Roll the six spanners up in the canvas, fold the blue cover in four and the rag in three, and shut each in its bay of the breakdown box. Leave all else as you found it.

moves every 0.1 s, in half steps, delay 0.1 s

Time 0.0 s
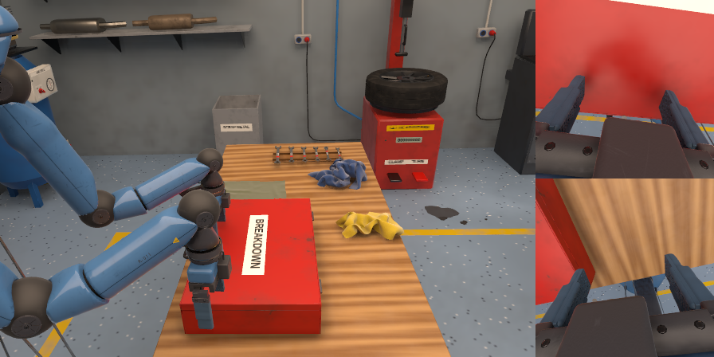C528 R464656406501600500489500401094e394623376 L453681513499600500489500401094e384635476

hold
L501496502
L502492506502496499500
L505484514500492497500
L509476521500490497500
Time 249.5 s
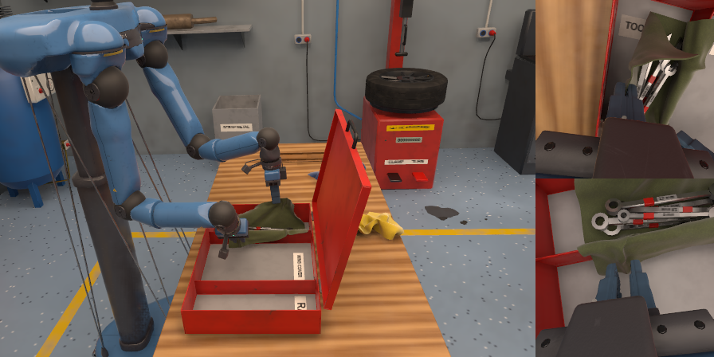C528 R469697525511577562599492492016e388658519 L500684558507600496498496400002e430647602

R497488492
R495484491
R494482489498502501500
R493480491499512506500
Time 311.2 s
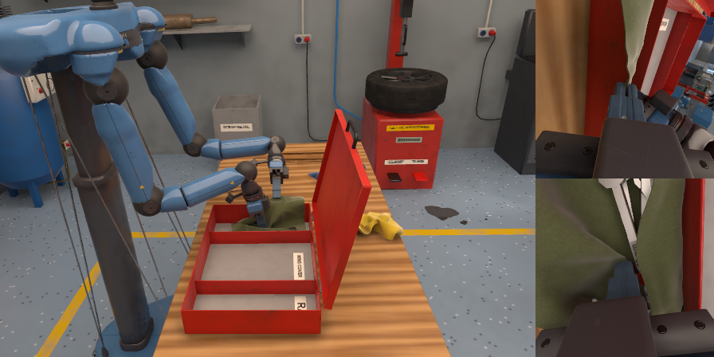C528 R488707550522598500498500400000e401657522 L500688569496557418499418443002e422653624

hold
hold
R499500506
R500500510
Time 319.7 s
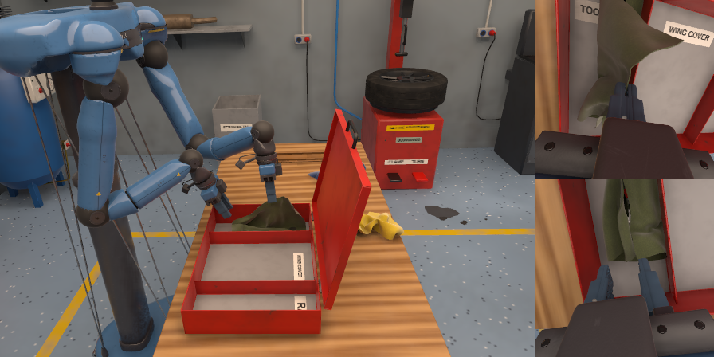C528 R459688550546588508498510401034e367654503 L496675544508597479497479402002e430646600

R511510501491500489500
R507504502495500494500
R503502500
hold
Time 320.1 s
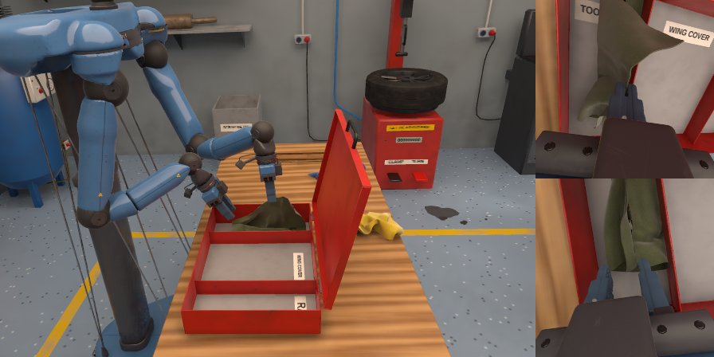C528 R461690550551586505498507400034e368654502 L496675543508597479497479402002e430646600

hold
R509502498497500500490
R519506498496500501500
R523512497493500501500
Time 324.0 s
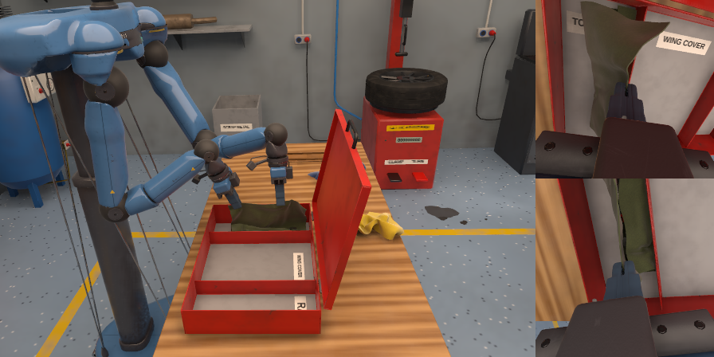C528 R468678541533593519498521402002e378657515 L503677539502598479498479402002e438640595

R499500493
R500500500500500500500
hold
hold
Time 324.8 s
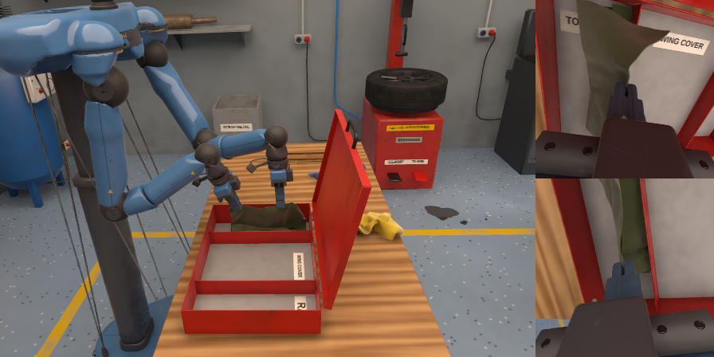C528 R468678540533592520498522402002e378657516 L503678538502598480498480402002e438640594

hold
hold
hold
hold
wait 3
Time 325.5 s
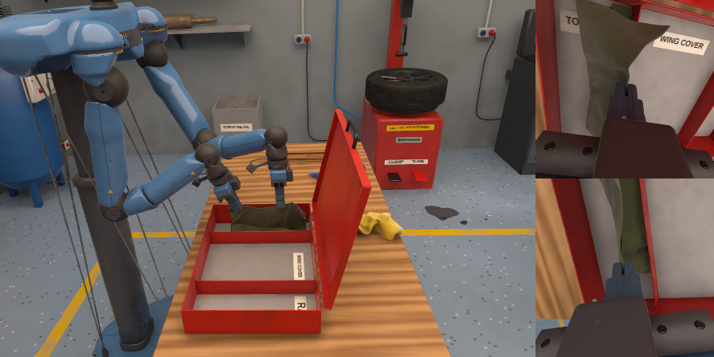C528 R468678540533592520498522402002e378657516 L503678538502598480498480402002e438640594

hold
hold
hold
hold
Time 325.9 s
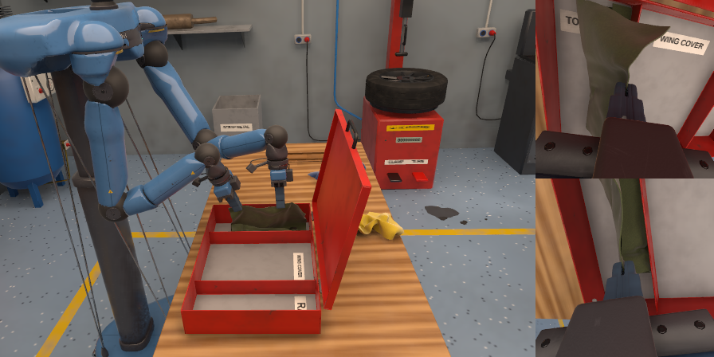C528 R468678540533592520498522402002e378657516 L503678538502598480498480402002e438640594

hold
R499504486507500502500 L499506483503500500500
R498510468514498502500 L499514466506500501500
R497516464517498502500 L499520463
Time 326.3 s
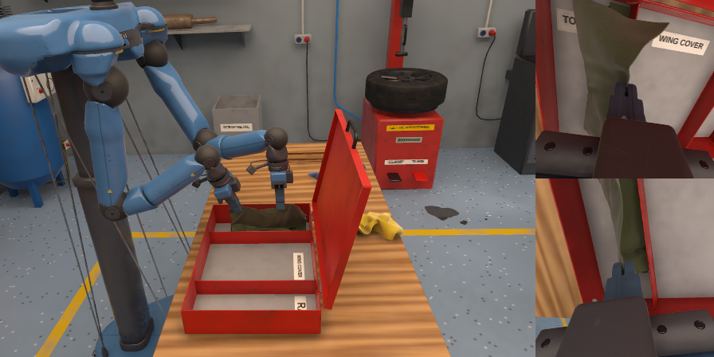C528 R468679538532592523498525403002e377657516 L503679535502598481498481402002e438639593

R497518467514500502500 L498524468503500500500
R497524470514500502500 L498526471504500499500
R496530472514500502500 L500528474
R499528476513500500500 L498528478503500500500
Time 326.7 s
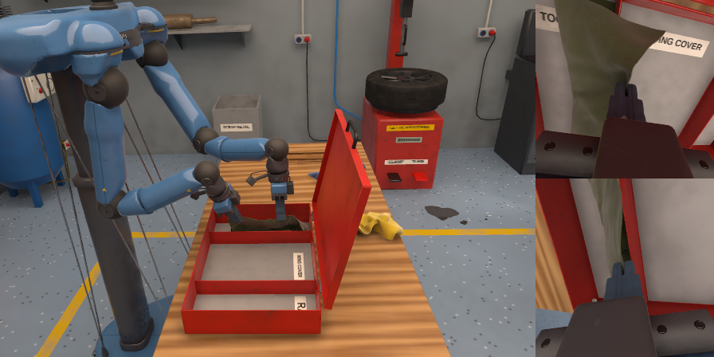C528 R468684530530589534498537407002e375657519 L503685528502599485498485401002e440636588

R500524480510500500500 L498526481503500500500
R499522483510500500500 L499524483504500499500
R498520484509500498500 L501522484
R497516487504500499500 L500516490502500499500
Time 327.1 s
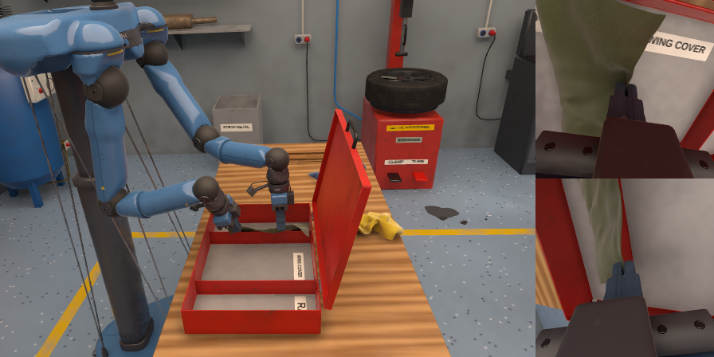C528 R467690526530585542498545411002e375656522 L503691523502599487498487401002e441632584

R498512491503500500500 L498512494503500500500
R499508496503500500500 L498508497
R500506497503500500500 L499504498502500499500
hold
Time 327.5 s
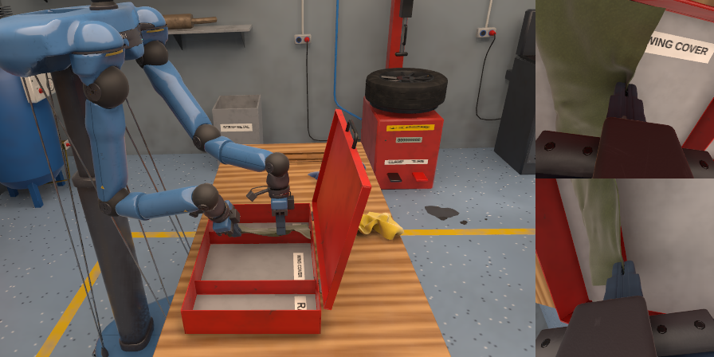C528 R467693524530584544498547412002e375656523 L502693523502599489498489401002e441631583

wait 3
R498500501500500500514 L500500500500500500514
R498500501500500500512 L500500500500500500512
hold
hold
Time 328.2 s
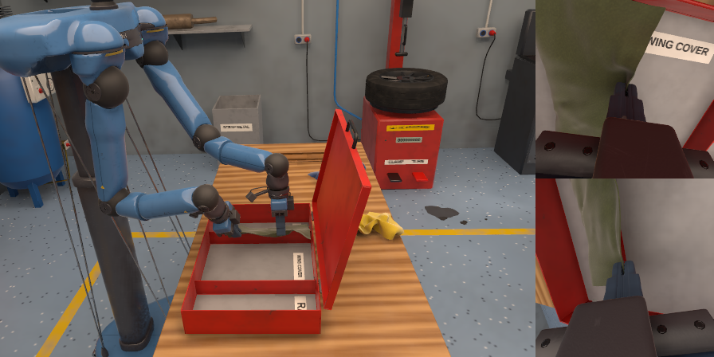C528 R467693524530585544498547412005e375656523 L502694523502599489498489401002e441631583

hold
hold
R499500498
R499500496503500500500 L500498497
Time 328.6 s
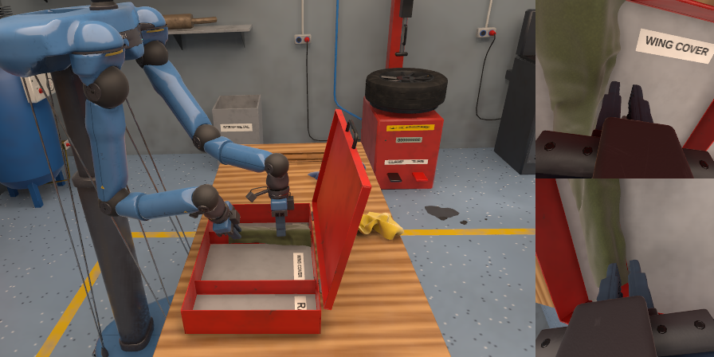C528 R467693524530584544498547412014e375656523 L502693522502599489498489401014e441631583

R499502493504500499500 L501498492
R497502490 L500498490
R495500491503500500500 L498496491
R497498492 L499496493
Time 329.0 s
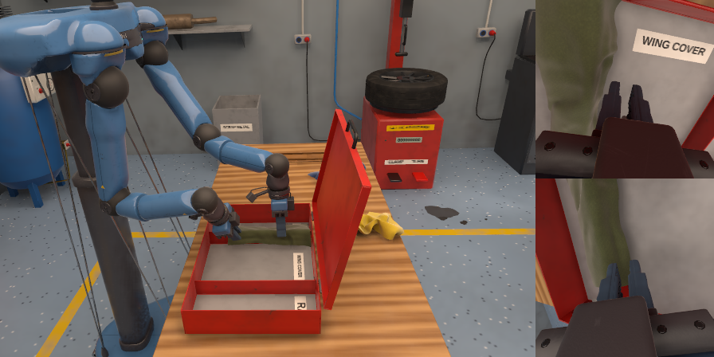C528 R467693523530583546498549413014e375656523 L503693521502599489498489401014e442630582

R498498491 L499494493
R499498493502500499500 L499494493
R501496494500500500500 L499492493
R499492496 L499490493
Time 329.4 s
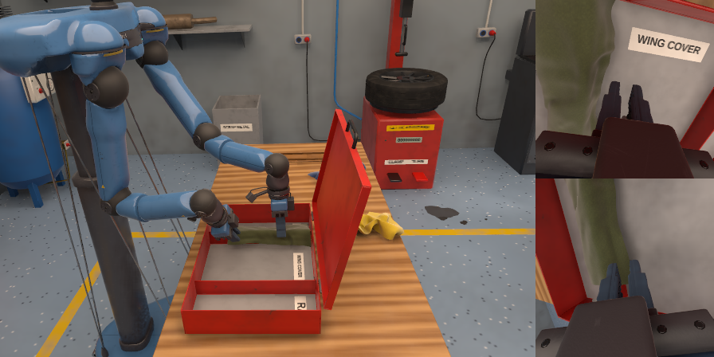C528 R466693521530583548498550414014e376657524 L502692519502599489498489401014e442629580

R499486496498500501500 L499486496500500500510
R496480495497500502500 L498482497499500498500
R498478497494498502500 L498478497496500498520
R499476498492498503500 L496476498
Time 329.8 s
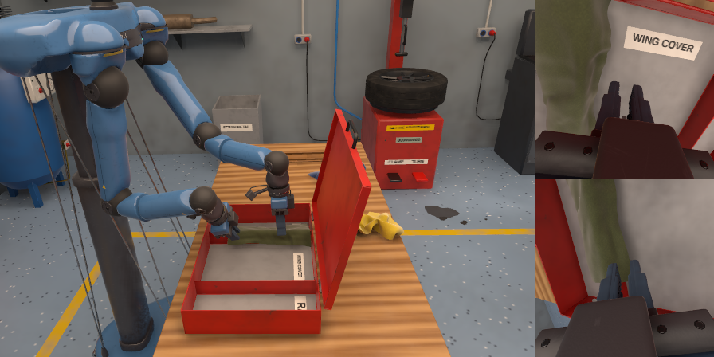C528 R466690520529584546498549413014e377657523 L502689518503599488498488401022e442629580

R499480498494498505500 L497472500497500500510
R500484497495498504500 L497472502496500498500
R502488499494498502500 L497472512493500498510
R501492502 L491470525493502498500
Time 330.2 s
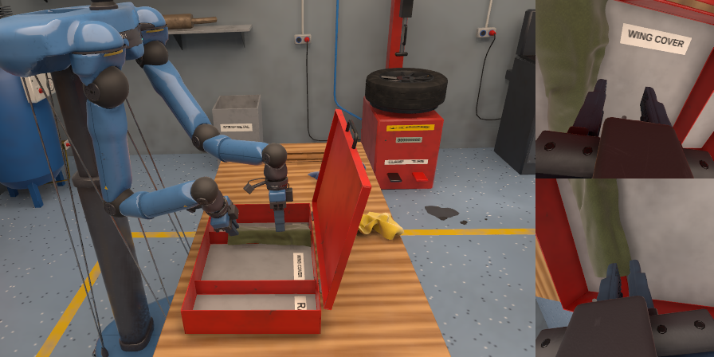C528 R466686519526587542498544410014e379657522 L502683518504599485498485401044e441631581

R501494504497500502486 L488468537493504498510
R501494504495500504500 L485468549490504497500
R501494504494498502500 L484474558488504497506
R501496504494498502500 L482482562490504497500
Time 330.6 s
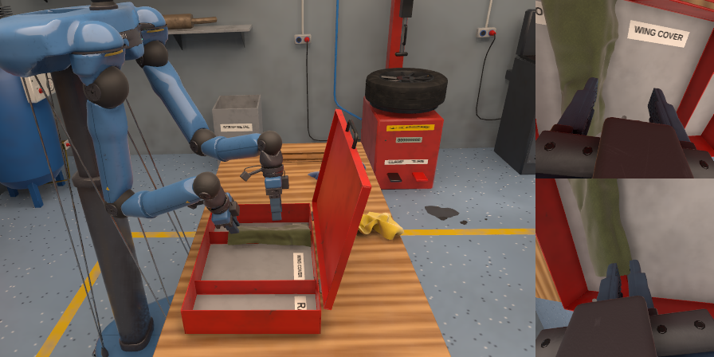C528 R466684520525589539498541409014e380657521 L499676526506598479495479402064e437638589

R501498507492498503500 L479488564492504496500
R503500510491498505500 L473496569492504496500
R508500517489498506500 L463502577492506496500
R514502522486498508500 L456502587492506493500
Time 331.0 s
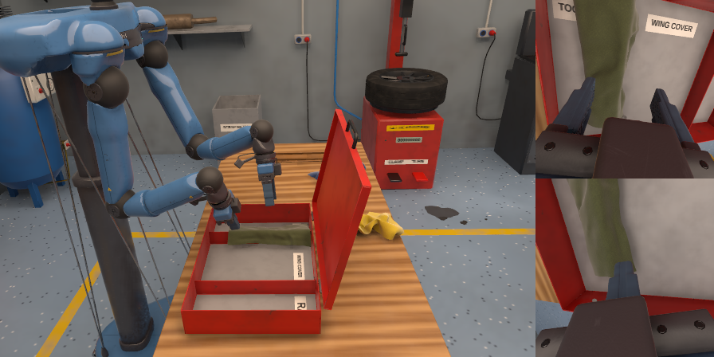C528 R467684522521592533498534406000e382657520 L493673543508595470490471405070e426649604

R517504525483498508500 L450502589494506492500
R518504529483498508500 L445502586492508493500
R519506531485498509500 L447502575494508495500
R522506528485498509500 L448502561495506496500
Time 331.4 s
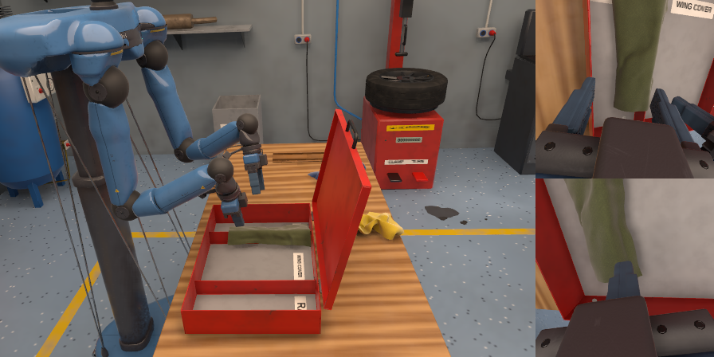C528 R470685527516596523498524403000e387658518 L483673560512593465484466407070e413655615

R528510529486498508500 L453502547496506498500
R532516531488500507500 L458504540498506497500
R536520530488500507500 L457508536498506497500
R539522531489498509500 L456510532497506500500
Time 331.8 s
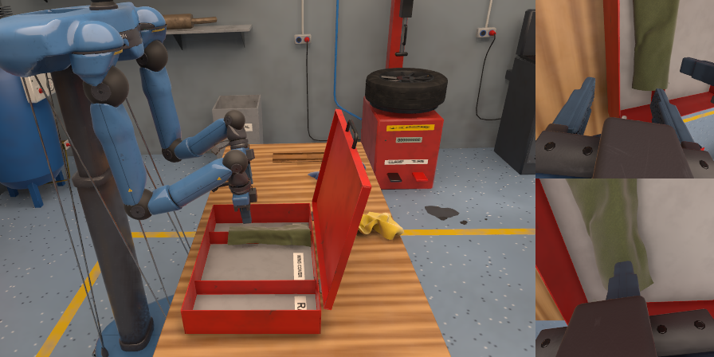C528 R477688535508599511497511401000e400657519 L471674572513591460478464409070e397658624

R540522532489498509500 L458512525497504500500
R538520529489500506500 L464510518497504500500
R532518525492500503500 L470508511500504500500
R525514519495500504500 L478508504500502500500
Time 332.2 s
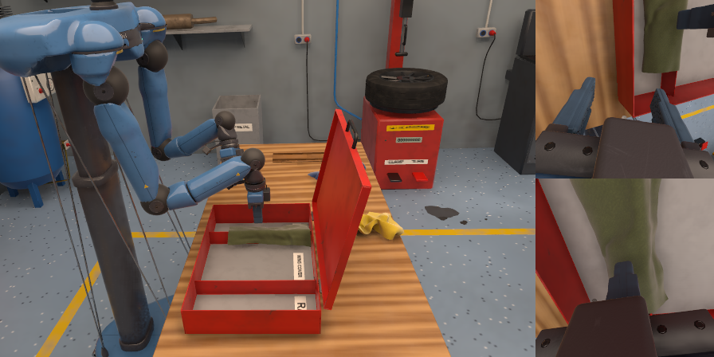C528 R485692541503600503498503400000e409656522 L463676577512590458475462411070e388658628

R516510511 L487504503500502500500
R506504505 L494502502
hold
R500498500
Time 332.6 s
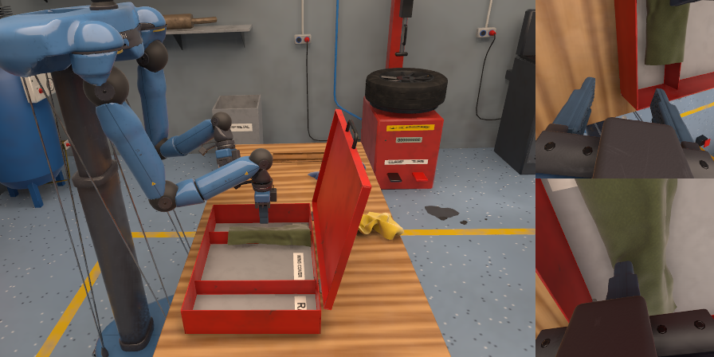C528 R489695544501600501498501400000e413654524 L460677578512590458474462411070e385657629

hold
R500502500
R502508499
R503514498
R503518498
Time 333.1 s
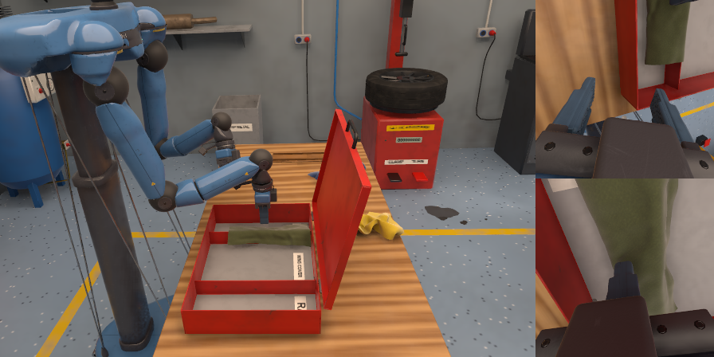C528 R489696544501600501498501400000e413655524 L460677578511590458474462411070e385657629

R503516498
R503514498
R504508499
R503502500
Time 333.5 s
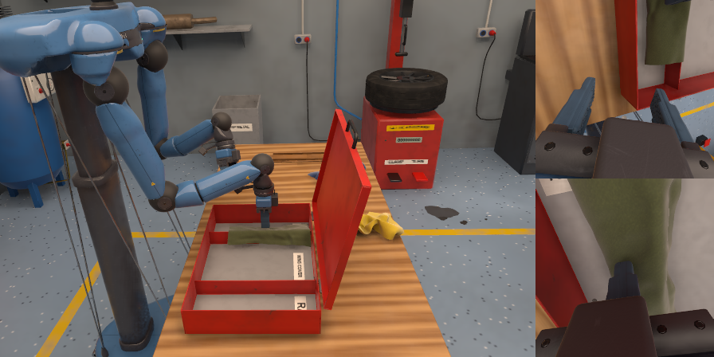C528 R490699543501600501498501400000e413655524 L460677578511590458474462411070e385657629

hold
hold
R500502500
R500506500
hold
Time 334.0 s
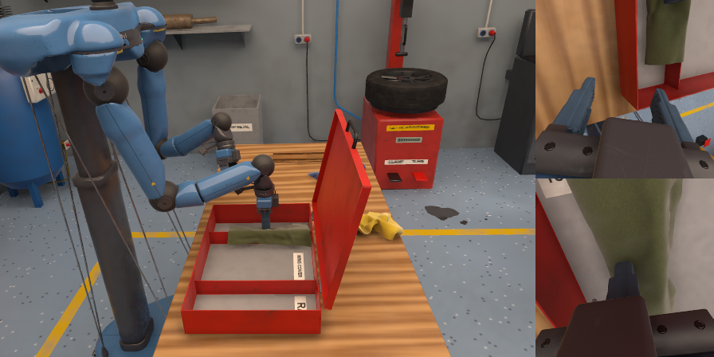C528 R490700543501600501498501400000e413654524 L460677578512590458474462411070e385657629

hold
hold
R500504500
R500506500
R500504500
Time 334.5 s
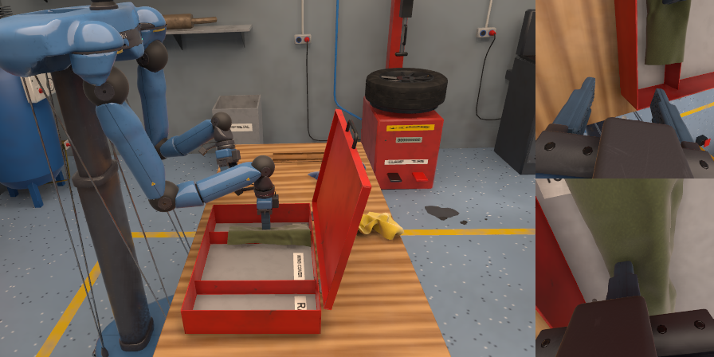C528 R490701543501600501498501400000e413654524 L460677578511590458474462411070e385657629

hold
hold
hold
R500502500
R498506501
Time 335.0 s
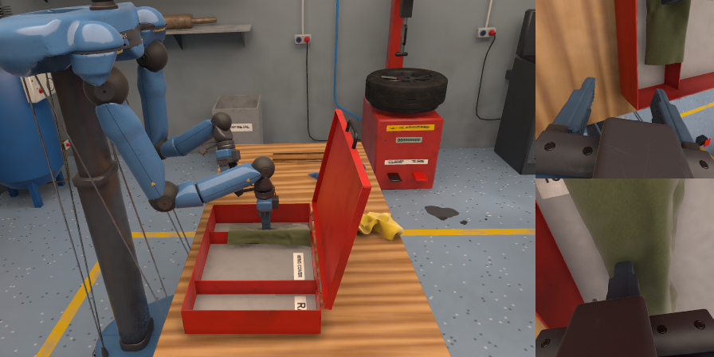C528 R490702543501600501498501400000e413655524 L460677578511590458474462411070e385657629

hold
hold
hold
hold
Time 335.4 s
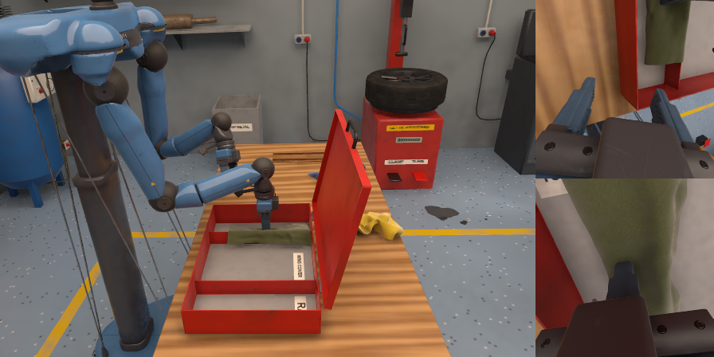C528 R490702543501600501498501400000e413655524 L460677578511590458474462411070e385657629

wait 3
R502504499
R503506500
hold
hold
L502500499
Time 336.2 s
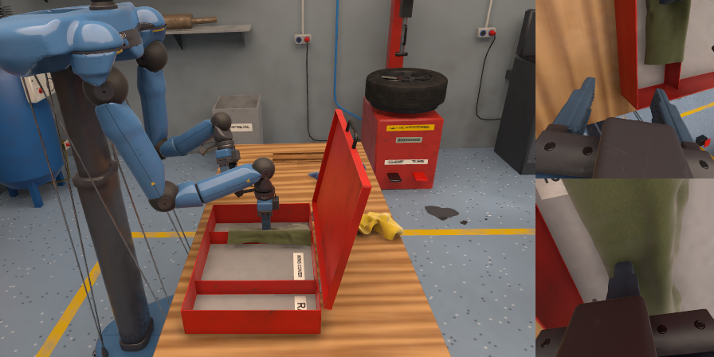C528 R491702543501600501498501400000e414654524 L460677578512590458474462411070e385657629

hold
hold
hold
hold
hold
hold
hold
hold
hold
L500500500
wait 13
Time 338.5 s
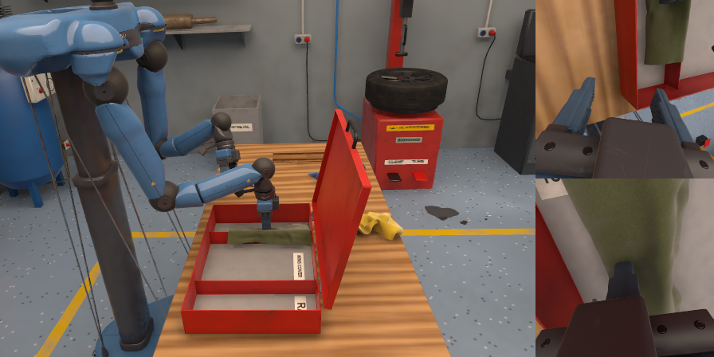C528 R491702543501600501498501400000e414654524 L460677578512590458474462411070e385657629

hold
hold
hold
hold
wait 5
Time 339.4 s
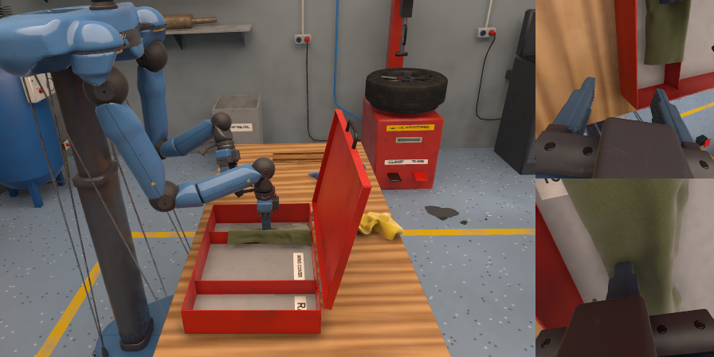C528 R491702543501600501498501400000e414654524 L460677578512590458474462411070e385657629

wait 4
R498506501
R500506503
R501504507
R500504510
R500504513
